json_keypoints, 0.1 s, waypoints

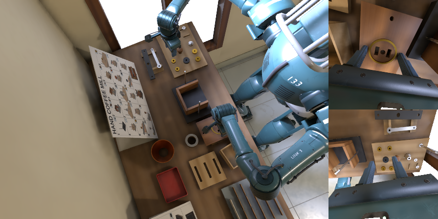R 410 -335 193, 0 0 -100, 14 -99 0, 44. L 334 34 46, 0 0 -100, 1 -100 0, 78. Base. Camera 576 260 1241, -3 -31 -95, -93 37 -9
{"right": {"points": [409.6, -334.7, 312.7, 405.2, -302.9, 192.7, 414.1, -366.5, 192.7]}, "left": {"points": [333.8, 34.2, 166.1, 334.3, -15.4, 46.2, 333.5, 83.0, 45.9]}, "base": [0.0, 0.0, 0.000]}

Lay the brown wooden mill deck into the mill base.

{"right": {"points": [409.7, -334.7, 313.3, 405.2, -302.8, 193.4, 413.9, -366.4, 193.3]}, "left": {"points": [334.7, 35.3, 167.1, 334.2, -0.8, 47.4, 334.4, 69.6, 46.8]}, "base": [0.8, 0.8, 0.000]}
